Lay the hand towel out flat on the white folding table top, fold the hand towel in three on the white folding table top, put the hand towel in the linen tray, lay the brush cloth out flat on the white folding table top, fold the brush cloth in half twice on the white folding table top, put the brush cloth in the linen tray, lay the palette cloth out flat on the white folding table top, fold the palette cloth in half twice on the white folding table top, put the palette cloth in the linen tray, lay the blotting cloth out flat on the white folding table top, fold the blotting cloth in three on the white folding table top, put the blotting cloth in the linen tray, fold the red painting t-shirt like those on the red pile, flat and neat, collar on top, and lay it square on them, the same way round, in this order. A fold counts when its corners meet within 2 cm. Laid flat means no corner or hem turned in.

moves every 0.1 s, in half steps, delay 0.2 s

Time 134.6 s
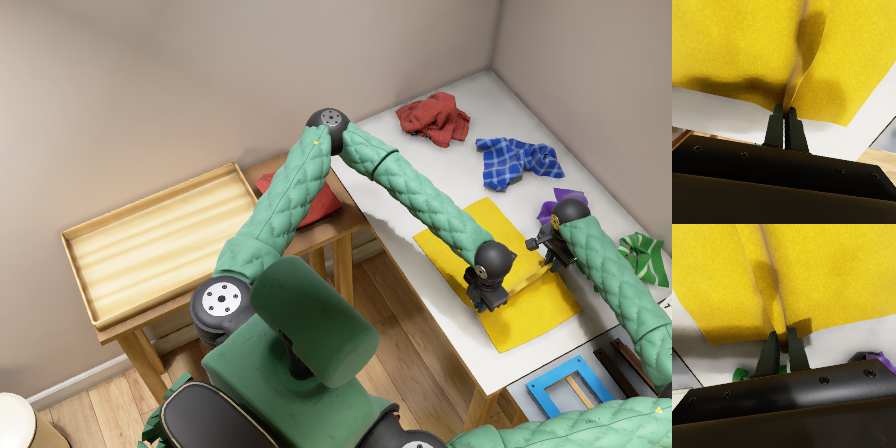C555 R625897489500600499450501587013e653831366 L576896460500600499550499414005e483823542

R481444533 L480444529
R481444535 L476444532
R477446536 L475444535
R474450539e484482551 L474448539e459474510
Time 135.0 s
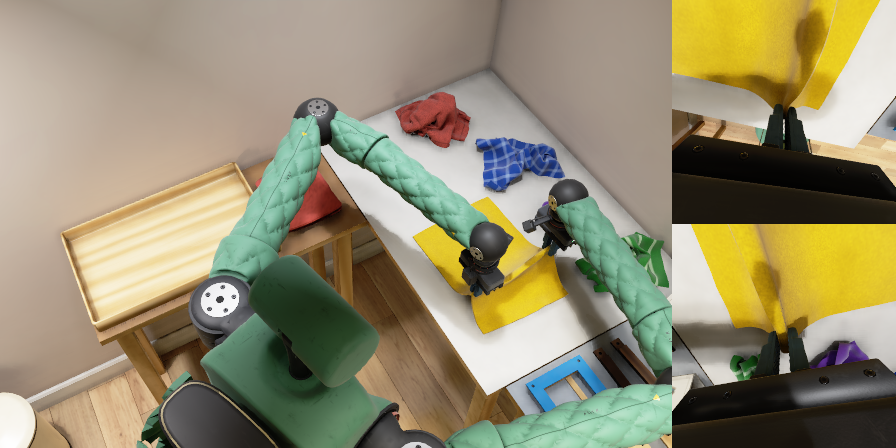C555 R622885495500600499450501587013e651826371 L573885466500600499550499414005e476817544

R472454544 L472452544501500502500
R471458548 L471460548
R467464550 L469464551
R468470547502500499500 L471472548
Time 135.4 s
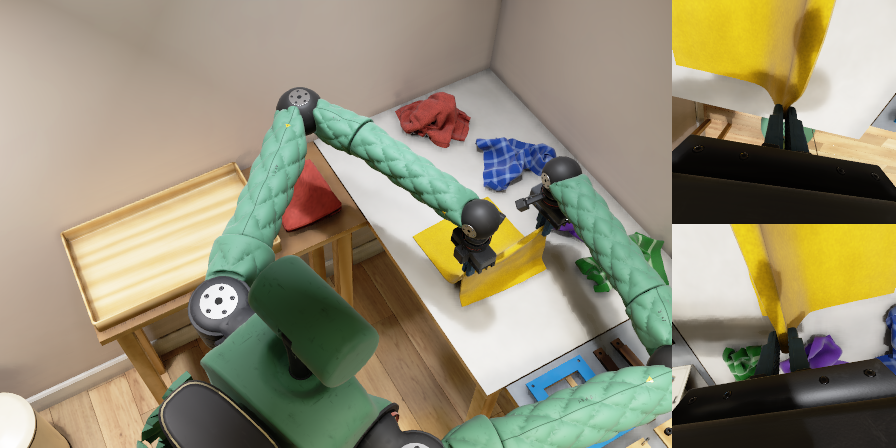C555 R617876504500600499451501587013e649821380 L567875475500600499550500413005e466811547

R468476547504500501500e476496553 L472478546502500501500
R474488539507500504500 L476490539507500504500
R480496531512500507500 L481498533512500507500
R489510518515500508500 L489510520516500510500e516488497
